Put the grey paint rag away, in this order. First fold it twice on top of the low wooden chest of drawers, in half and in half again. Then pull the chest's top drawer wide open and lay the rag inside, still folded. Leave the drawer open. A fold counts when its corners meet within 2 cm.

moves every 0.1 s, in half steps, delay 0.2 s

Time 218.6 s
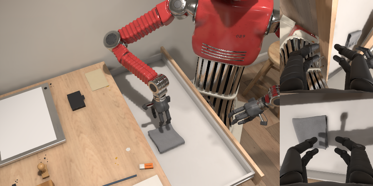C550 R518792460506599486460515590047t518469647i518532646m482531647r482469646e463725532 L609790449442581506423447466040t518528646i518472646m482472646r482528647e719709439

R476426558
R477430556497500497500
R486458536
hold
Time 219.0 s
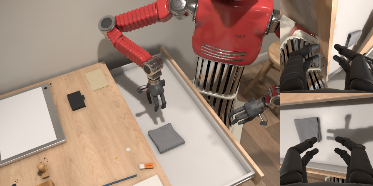C550 R512778472507598483460518590047t518469647i518532646m482531647r482469646e458712546 L609789449442581506423447466040t518528646i518472646m482472646r482528647e719709439

hold
hold
R500496500
hold
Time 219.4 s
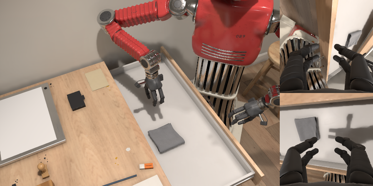C550 R512776473507598484460518590047t518469647i518532646m482531647r482469646e457710548 L609790449442581506423447466040t518528646i518472646m482472646r482528647e719709439

hold
hold
hold
hold
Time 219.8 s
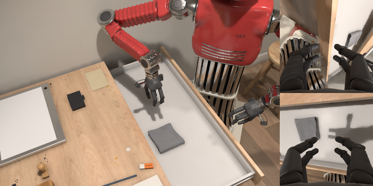C550 R512776473507598484460518590047t518469647i518532646m482531647r482469646e457710548 L609789449442581506423447466040t518528646i518472646m482472646r482528647e719709439

hold
hold
hold
hold
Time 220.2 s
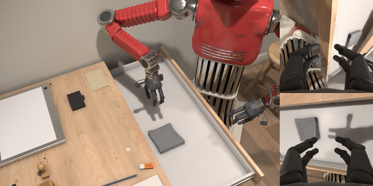C550 R512776473507598484460518590047t518469647i518532646m482531647r482469646e457710548 L609789449442581506423447466040t518528646i518472646m482472646r482528647e719709439

done
